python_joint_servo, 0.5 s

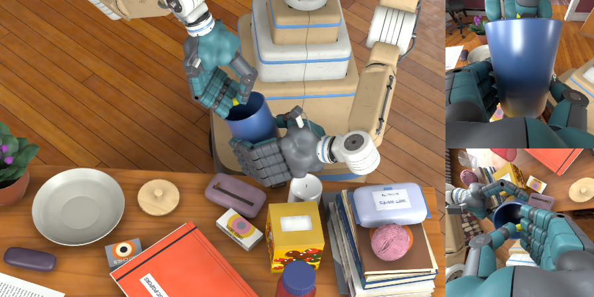R joints 19 50 132 71 -98 158, 454 -240 360, 27 36 -89, -31 -84 -44, 7, tips 0 -21 179, 43 12 183, 14 12 183, -14 12 183, -43 12 183. L joints 56 -9 39 62 -98 -10, 498 -186 244, -49 -75 -44, -83 55 -1, 92, tips 0 67 180, 43 -51 184, 14 -51 184, -14 -51 184, -43 -51 184. Torso joints 324. Camera 1520 -363 1581, -60 6 -80, 7 100 2
right.servo_j([0.340, 0.874, 2.296, 1.232, -1.718, 2.756])
right.gripper.move(0.007)
right.move_thumb(0.000, -0.021, 0.179)
right.move_index(0.043, 0.012, 0.183)
right.move_middle(0.014, 0.012, 0.183)
right.move_ring(-0.014, 0.012, 0.183)
right.move_little(-0.043, 0.012, 0.183)
left.servo_j([0.974, -0.159, 0.675, 1.087, -1.714, -0.177])
left.gripper.move(0.092)
left.move_thumb(0.000, 0.067, 0.180)
left.move_index(0.043, -0.051, 0.184)
left.move_middle(0.014, -0.051, 0.184)
left.move_ring(-0.014, -0.051, 0.184)
left.move_little(-0.043, -0.051, 0.184)
torso.move(0.324)

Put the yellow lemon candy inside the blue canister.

right.servo_j([0.335, 0.874, 2.295, 1.230, -1.714, 2.752])
right.gripper.move(0.000)
right.move_thumb(0.000, -0.005, 0.173)
right.move_index(0.043, 0.004, 0.181)
right.move_middle(0.014, 0.004, 0.181)
right.move_ring(-0.014, 0.004, 0.181)
right.move_little(-0.043, 0.004, 0.181)
left.servo_j([0.975, -0.159, 0.676, 1.087, -1.715, -0.174])
left.gripper.move(0.078)
left.move_thumb(0.000, 0.049, 0.181)
left.move_index(0.043, -0.041, 0.183)
left.move_middle(0.014, -0.041, 0.183)
left.move_ring(-0.014, -0.041, 0.183)
left.move_little(-0.043, -0.041, 0.183)
